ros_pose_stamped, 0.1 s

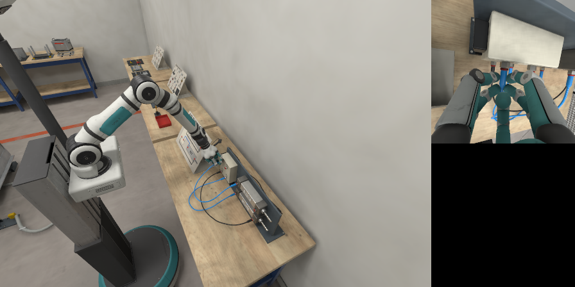R 676 4 170, 34 -28 -90, -69 -72 -3, 19, tips 0 -23 147, 20 -5 146, 6 6 140, 12 -17 93, -11 -5 141. Base. Camera 292 -776 1090, 33 68 -65, 90 -43 1
pose: {position: {x: 0.6758, y: 0.0039, z: 0.1697}, orientation: {x: 0.903, y: -0.364, z: 0.215, w: 0.070}}
gripper: {position: 0.0189}
thumb: {thumb_x: 0.0000, thumb_y: -0.0229, thumb_z: 0.1474}
index: {index_x: 0.0198, index_y: -0.0053, index_z: 0.1462}
middle: {middle_x: 0.0059, middle_y: 0.0062, middle_z: 0.1404}
ring: {ring_x: 0.0124, ring_y: -0.0169, ring_z: 0.0929}
little: {little_x: -0.0113, little_y: -0.0052, little_z: 0.1415}
base: {forward: 0.0000, left: 0.0000, turn_left: 0.000}

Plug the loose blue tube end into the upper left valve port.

pose: {position: {x: 0.6757, y: 0.0039, z: 0.1693}, orientation: {x: 0.904, y: -0.364, z: 0.215, w: 0.070}}
gripper: {position: 0.0236}
thumb: {thumb_x: 0.0000, thumb_y: -0.0225, thumb_z: 0.1473}
index: {index_x: 0.0233, index_y: -0.0083, index_z: 0.1452}
middle: {middle_x: 0.0110, middle_y: 0.0132, middle_z: 0.1400}
ring: {ring_x: 0.0121, ring_y: -0.0166, ring_z: 0.0930}
little: {little_x: -0.0192, little_y: -0.0071, little_z: 0.1410}
base: {forward: 0.0001, left: 0.0001, turn_left: 0.000}
